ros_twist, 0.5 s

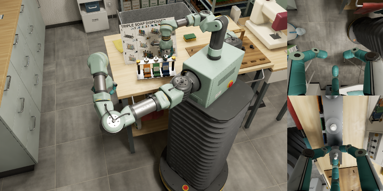R 470 -145 144, 0 0 -100, 34 -94 0, 26, tips 0 -20 146, 19 10 146, -18 11 146. L 321 460 314, 0 0 -100, 0 -100 0, 44, tips 0 30 132, 26 -15 133, -26 -15 133. Base. Camera -440 865 1231, 51 -44 -74, -69 -72 -4

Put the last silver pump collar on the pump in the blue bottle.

right_twist: {linear: {x: 0.001, y: 0.001, z: 0.000}, angular: {x: -0.01, y: -0.01, z: -1.94}}
right_gripper: {position: 0.011}
right_thumb: {thumb_x: 0.000, thumb_y: 0.000, thumb_z: 0.000}
right_index: {index_x: 0.000, index_y: 0.000, index_z: 0.000}
right_middle: {middle_x: 0.000, middle_y: 0.000, middle_z: 0.000}
left_twist: {linear: {x: 0.000, y: 0.000, z: 0.000}, angular: {x: 0.00, y: 0.00, z: 0.00}}
left_gripper: {position: 0.044}
left_thumb: {thumb_x: 0.000, thumb_y: 0.000, thumb_z: 0.000}
left_index: {index_x: 0.000, index_y: 0.000, index_z: 0.000}
left_middle: {middle_x: 0.000, middle_y: 0.000, middle_z: 0.000}
cmd_vel: {linear: {x: 0.000, y: 0.000}, angular: {z: 0.000}}
